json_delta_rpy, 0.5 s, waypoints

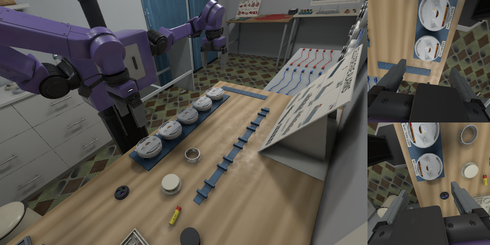R 364 -137 191, -1 0 -100, 100 2 -1, 92. L 357 337 189, 0 0 -100, -100 -1 0, 94. Base. Camera 800 -319 485, -58 53 -62, 74 66 -13

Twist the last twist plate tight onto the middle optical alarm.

{"right": {"position": {"x": -0.2, "y": 0.0, "z": -0.4}}, "left": {"position": {"x": 0.4, "y": 2.3, "z": 0.2}, "rotation": {"roll": 0.4, "pitch": 0.1, "yaw": 0.1}}, "base": {"forward": 0.1, "left": 0.0, "turn_left": 0.0}}
